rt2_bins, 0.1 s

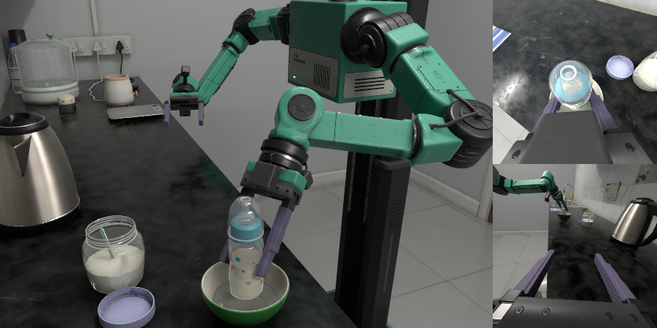R 400 -191 104, 26 94 -23, 96 -27 0, 80. L 475 449 90, 52 37 -77, 58 -82 0, 48. Camera 656 912 441, -34 -86 -38, -93 37 0

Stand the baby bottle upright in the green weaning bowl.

0 128 128 128 128 128 128 0 128 128 126 128 128 128 115
